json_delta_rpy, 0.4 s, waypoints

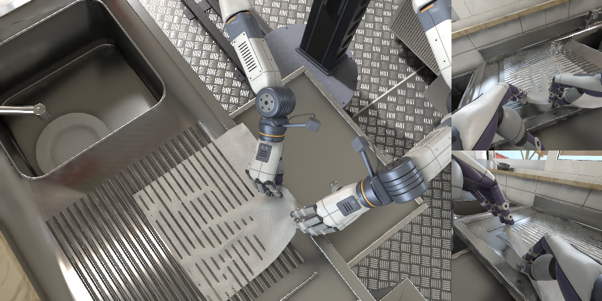R 642 322 909, 9 51 -85, 96 17 21, 0, tips 15 40 126, 22 49 125, 4 47 126, -13 47 122, -28 49 109. L 620 403 979, -5 -37 -93, -99 13 0, 96, tips 15 12 123, 21 -103 125, 4 -106 125, -12 -107 122, -28 -103 103. Camera 964 425 2056, -26 -22 -94, -69 73 2

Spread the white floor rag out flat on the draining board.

{"right": {"position": {"x": 0.9, "y": -0.2, "z": -0.8}, "thumb": {"thumb_x": 3.7, "thumb_y": 32.9, "thumb_z": -15.1}, "index": {"index_x": -2.2, "index_y": -17.6, "index_z": -8.2}, "middle": {"middle_x": 1.0, "middle_y": -8.5, "middle_z": -4.7}, "ring": {"ring_x": 0.0, "ring_y": 0.8, "ring_z": -0.1}, "little": {"little_x": 0.1, "little_y": 0.0, "little_z": 0.0}}, "left": {"position": {"x": 3.4, "y": 5.8, "z": 7.1}, "rotation": {"roll": 0.0, "pitch": -0.1, "yaw": 0.1}, "thumb": {"thumb_x": 0.0, "thumb_y": 0.2, "thumb_z": 0.4}, "index": {"index_x": -0.9, "index_y": -4.3, "index_z": -1.8}, "middle": {"middle_x": 0.1, "middle_y": -0.7, "middle_z": 0.4}, "ring": {"ring_x": 0.1, "ring_y": -0.1, "ring_z": 0.0}, "little": {"little_x": -0.2, "little_y": -1.2, "little_z": -0.7}}}
